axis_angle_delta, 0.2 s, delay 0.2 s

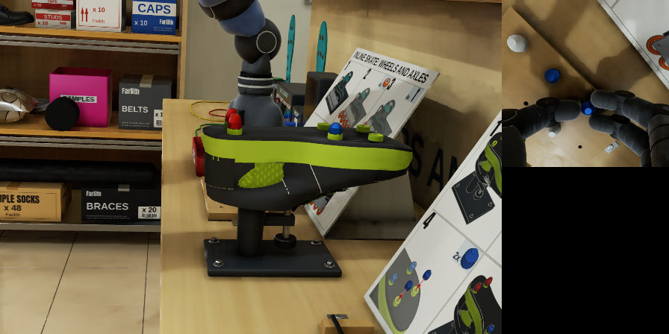R 632 93 22, 2 -2 -100, 67 -74 3, 10, tips 0 -17 158, 15 15 160, -15 15 160. Base. Camera 473 -968 359, 14 96 -26, 99 -13 7

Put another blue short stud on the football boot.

position: -0.1 0.1 -0.4; thumb: 0.0 0.1 0.0; index: 0.0 0.0 0.0; middle: 0.0 0.0 0.0
base: 0.0 0.0 0.0
